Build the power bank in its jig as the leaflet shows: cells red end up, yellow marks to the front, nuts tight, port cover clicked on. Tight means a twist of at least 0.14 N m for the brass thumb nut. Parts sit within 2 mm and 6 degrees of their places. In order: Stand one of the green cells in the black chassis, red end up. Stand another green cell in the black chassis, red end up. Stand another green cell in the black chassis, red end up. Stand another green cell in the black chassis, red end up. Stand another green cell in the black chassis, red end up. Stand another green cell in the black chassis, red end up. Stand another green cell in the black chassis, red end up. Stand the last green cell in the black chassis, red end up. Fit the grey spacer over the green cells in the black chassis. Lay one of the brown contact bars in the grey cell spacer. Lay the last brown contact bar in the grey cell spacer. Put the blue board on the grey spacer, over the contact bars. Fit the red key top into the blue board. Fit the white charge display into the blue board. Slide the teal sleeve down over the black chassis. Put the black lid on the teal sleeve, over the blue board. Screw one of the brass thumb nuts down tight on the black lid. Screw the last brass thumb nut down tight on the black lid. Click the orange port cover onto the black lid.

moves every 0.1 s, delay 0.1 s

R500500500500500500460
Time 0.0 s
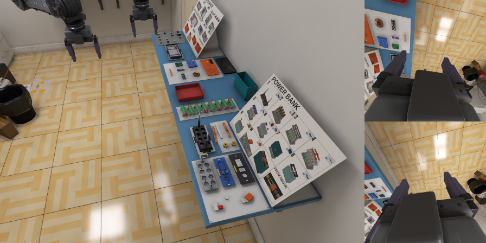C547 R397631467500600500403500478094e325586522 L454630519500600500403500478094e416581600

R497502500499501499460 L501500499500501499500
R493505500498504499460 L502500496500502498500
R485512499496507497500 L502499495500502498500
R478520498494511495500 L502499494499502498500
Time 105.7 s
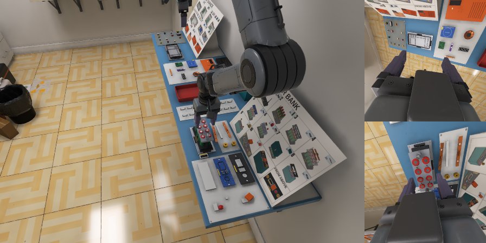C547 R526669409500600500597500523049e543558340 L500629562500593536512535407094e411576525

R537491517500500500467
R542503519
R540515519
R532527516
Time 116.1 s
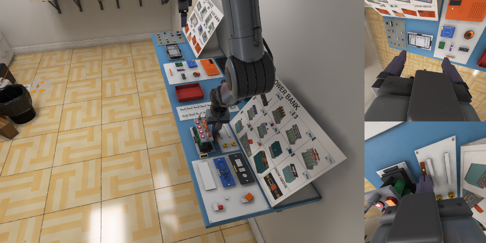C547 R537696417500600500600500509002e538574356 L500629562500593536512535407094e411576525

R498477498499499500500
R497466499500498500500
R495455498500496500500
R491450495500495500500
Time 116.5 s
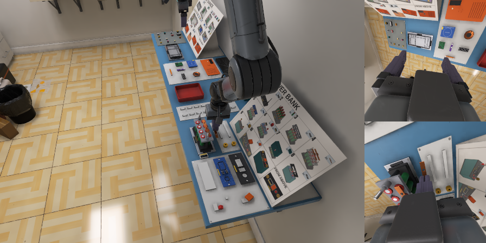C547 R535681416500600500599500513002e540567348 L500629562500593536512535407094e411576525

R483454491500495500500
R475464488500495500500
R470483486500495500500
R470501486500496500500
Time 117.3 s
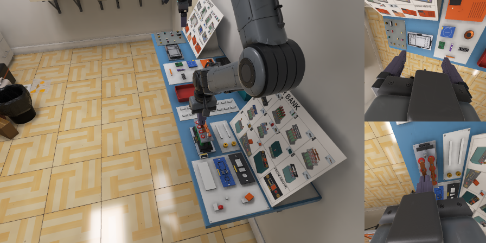C547 R518673407500600500597500523002e540561341 L500629562500593536512535407094e411576525

R500506500
hold
hold
hold
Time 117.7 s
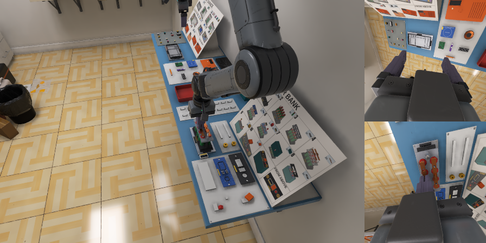C547 R518675407500600500597500523002e539561342 L500629562500593536512535407094e411576525

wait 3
R501500500
hold
R501502500
R500504500
R500505500
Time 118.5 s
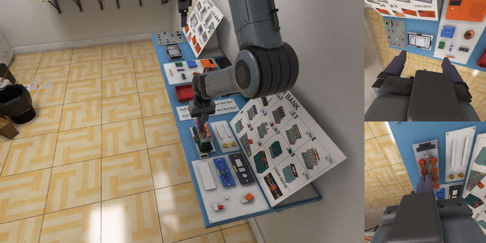C547 R518676407500600500597500523002e539562342 L500629562500593536512535407094e411576525

R500505500
R500503500
hold
hold
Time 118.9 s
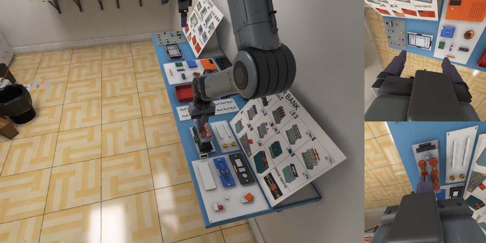C547 R518677407500600500597500523002e539563343 L500629562500593536512535407094e411576525

R500500500500500500514
R500500500500500500507
hold
hold
hold
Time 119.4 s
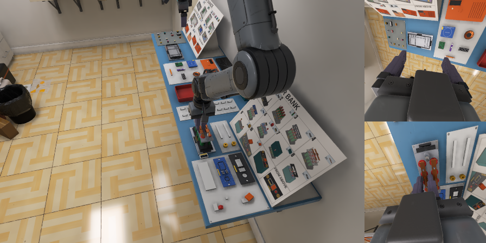C547 R518677408500600500597500523010e539563343 L500629562500593536512535407094e411576525

hold
R500499499
R500495499
R500490499e506495497
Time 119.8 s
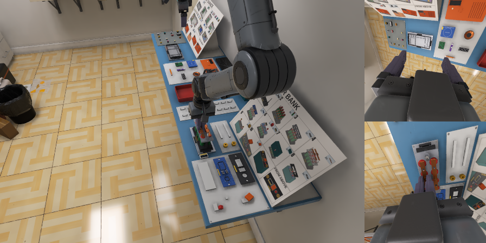C547 R518676407500600500597500523007e539562342 L500629562500593536512535407094e411576525

R503484496
R506480490500500500540
R511480478500500501540
R517484467500500500540
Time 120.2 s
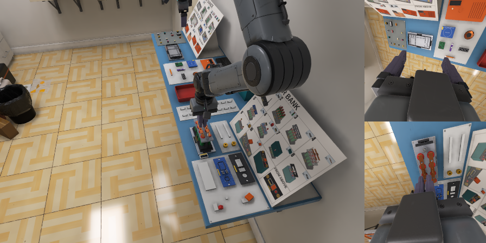C547 R521668402500600500597500523007e544554337 L500629562500593536512535407094e411576525

R523491457500500500540
R526497451500500500540
R527504451500500500540
R525513454500500500526
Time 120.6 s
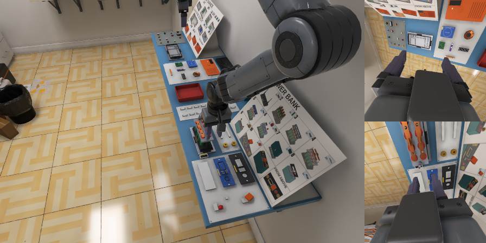C547 R532667382500600500597500523049e552540331 L500629562500593536512535407094e411576525

R521525461
R517534469
R510538480500501501500
R506536487
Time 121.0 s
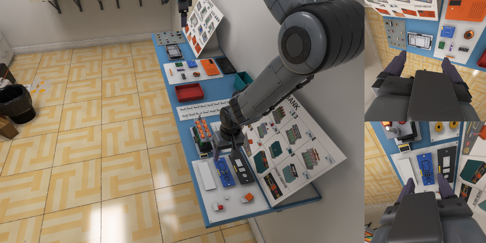C547 R539680368499600500598501522060e551543333 L500629562500593536512535407094e411576525

R504527494
R501516497
R500507499
hold
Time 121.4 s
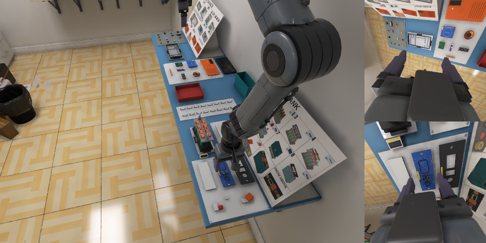C547 R540689366499600500598501522060e548549335 L500629562500593536512535407094e411576525

hold
hold
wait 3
R500505500
R500511500
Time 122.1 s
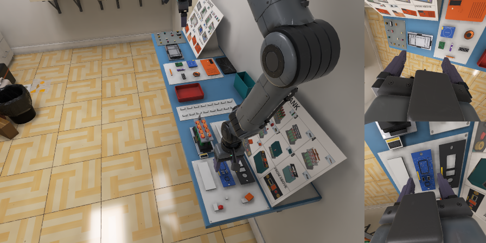C547 R541690366499600500598501522060e548550335 L500629562500593536512535407094e411576525

R500516501500499499500
R500518500
R500514500
R500507500
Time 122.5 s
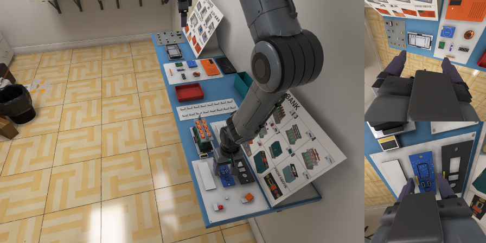C547 R540696366500600500597500523060e545555338 L500629562500593536512535407094e411576525

R501503499
R500501500
hold
R500500500500500500460
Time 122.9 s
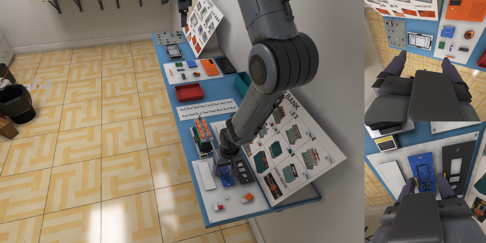C547 R541697366500600500597500523060e545556339 L500629562500593536512535407094e411576525

R500500500500500500460
R500500500500500500460
hold
R500500500500500500460
R500500500500500500460
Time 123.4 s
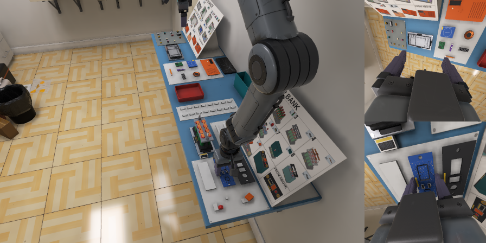C547 R541697366500600500597500523048e545556339 L500629562500593536512535407094e411576525

R500500500500500500490
R500500500500500500490
R500500500500500500490
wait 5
R499495500
R499489501
R499479502
R498469505
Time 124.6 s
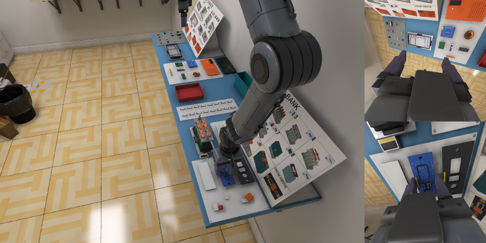C547 R540694367500600500597500523048e546552336 L500629562500593536512535407094e411576525

R496459509
R494454515
R490456522
R486463530
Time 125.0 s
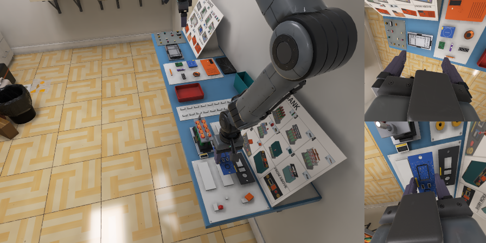C547 R537673373500600500597500523048e552539331 L500629562500593536512535407094e411576525

R482474539
R480485545
R478495549
R478501549e484534514
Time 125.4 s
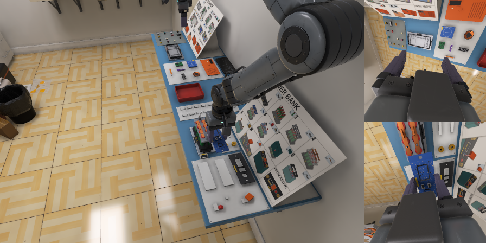C547 R530665389500600500597500523048e549545333 L500629562500593536512535407094e411576525

R480506542
R485509533
R490509521
R496507510
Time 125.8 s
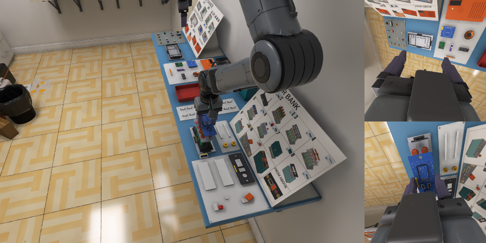C547 R522668406500600500597500523048e543557339 L500629562500593536512535407094e411576525

R499504504
hold
hold
hold
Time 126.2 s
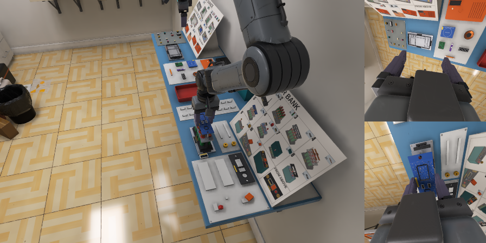C547 R521670408500600500597500523048e542559340 L500629562500593536512535407094e411576525

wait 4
R501500500
R501502500
R501504500
R500505501
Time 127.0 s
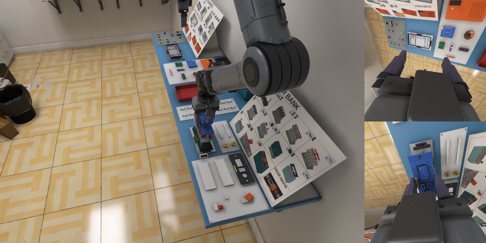C547 R522671408500600500597500523048e542559340 L500629562500593536512535407094e411576525

R500505500
R500500501
hold
R500500500
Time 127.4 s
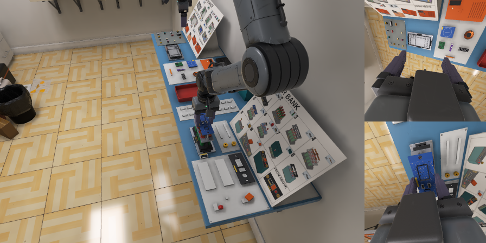C547 R522671408500600500597500523048e542559340 L500629562500593536512535407094e411576525

hold
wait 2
R500498500
R500496500
hold
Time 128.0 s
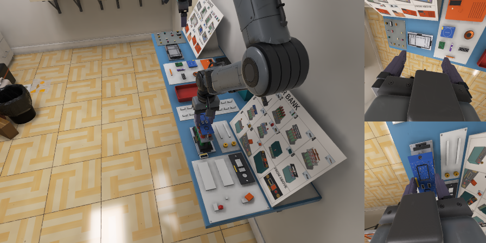C547 R522670408500600500597500523048e542559340 L500629562500593536512535407094e411576525

R500499500
hold
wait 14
R500502500
R500504500
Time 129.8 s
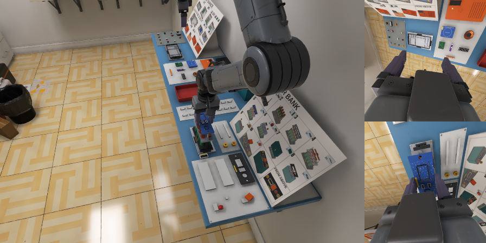C547 R522670408500600500597500523048e542559340 L500629562500593536512535407094e411576525

R500505500500499500500
R500505500
R500506500
R500506500
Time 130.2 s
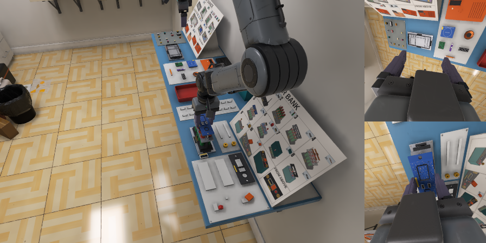C547 R522673408500600500597500524048e542560341 L500629562500593536512535407094e411576525

R500505500
R500505500
R500505500
R500506500
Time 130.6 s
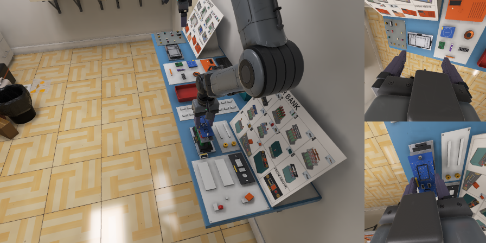C547 R522675408500600500597500524048e541561342 L500629562500593536512535407094e411576525

R500506500
R500505500
hold
hold
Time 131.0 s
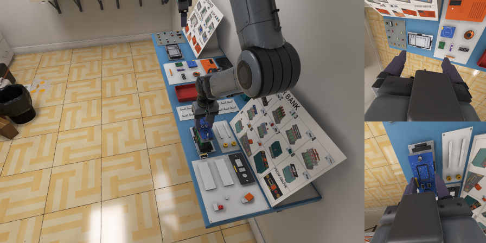C547 R522677408500600500597500524048e541562343 L500629562500593536512535407094e411576525

R500500500500500500514
R500500500500500500507
hold
hold
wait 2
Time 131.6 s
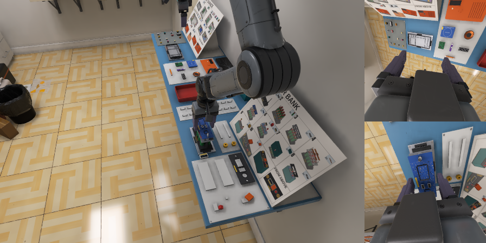C547 R522677408500600500597500524056e541562343 L500629562500593536512535407094e411576525

hold
R500498500
R500494500
R501488497500499500500
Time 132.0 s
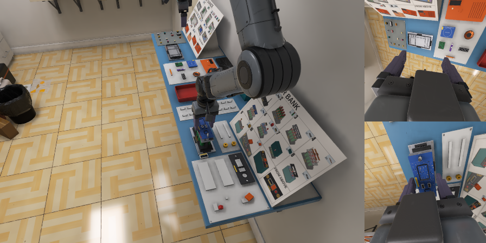C547 R522676408500600500597500524055e541561342 L500629562500593536512535407094e411576525

R501483493501497501469
R503481484502493503500
R505482474503488505500
R508487463504483506500
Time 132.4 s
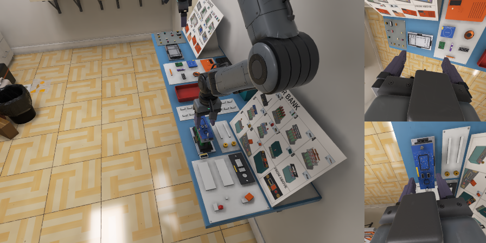C547 R523667399495600503593504537036e547552337 L500629562500593536512535407094e411576525

R509492454505479508500
R510495449506477509500
R511497447507476509500
R510499446506475509500
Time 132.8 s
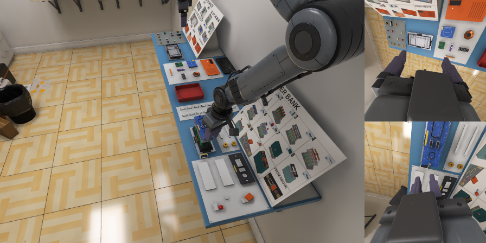C547 R528665380482598507576509564024e557535332 L500629562500593536512535407094e411576525

R509500445506475510500
R510501447506476510500
R511503447506476509500
R510509449507475509500
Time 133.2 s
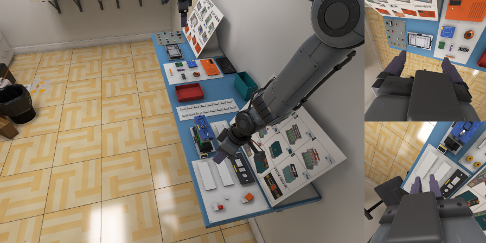C547 R533666352463593506540510591024e562528332 L500629562500593536512535407094e411576525

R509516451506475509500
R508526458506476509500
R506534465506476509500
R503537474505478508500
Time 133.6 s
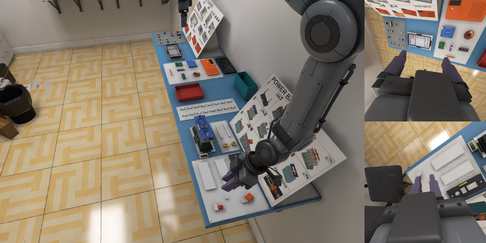C547 R536676336451587500508505600024e559541336 L500629562500593536512535407094e411576525

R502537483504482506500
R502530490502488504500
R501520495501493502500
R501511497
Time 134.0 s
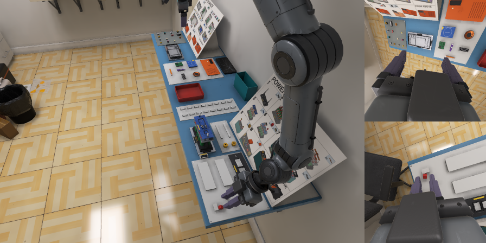C547 R536689331446584494489500599024e557558347 L500629562500593536512535407094e411576525

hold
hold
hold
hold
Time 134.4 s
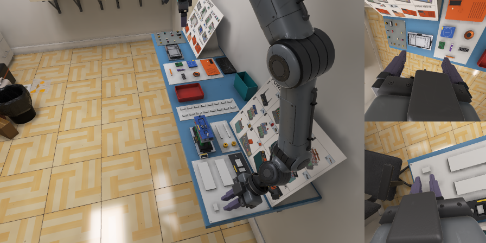C547 R536690330446584494488500599024e557559348 L500629562500593536512535407094e411576525

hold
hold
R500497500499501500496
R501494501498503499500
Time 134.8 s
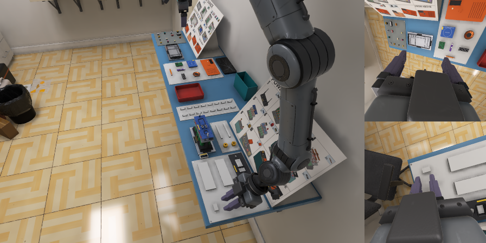C547 R536690330446584493489501599024e557559348 L500629562500593536512535407094e411576525

R503492501494508497500
R504492501490514496506
R505493503487520494500
R506495503485524493500
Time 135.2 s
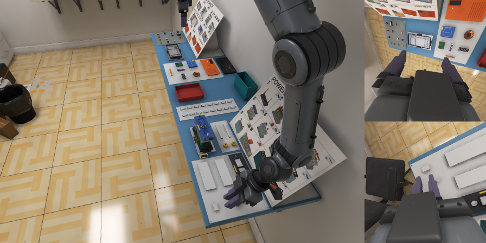C547 R538686331450586492509515598020e557553343 L500629562500593536512535407094e411576525

R507497503484526492500
R508499503483527492500
R508499503483527492500
R508499503483526492500
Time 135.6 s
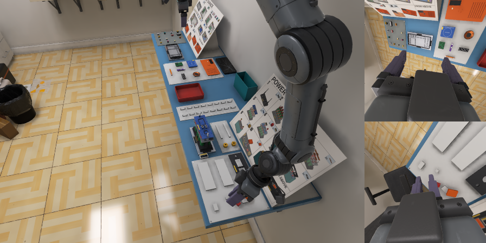C547 R542685333457590488550534580020e555550339 L500629562500593536512535407094e411576525

R508500502483526493500
R508501503483527493500
R508500503482527492500
R507500503482526492500
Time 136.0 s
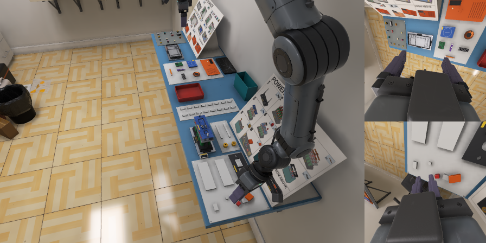C547 R546685334462590479582543537020e554550339 L500629562500593536512535407094e411576525

R507500503483526492500
R507500503483527492500
R507500502482527492500
R507501503483526492500
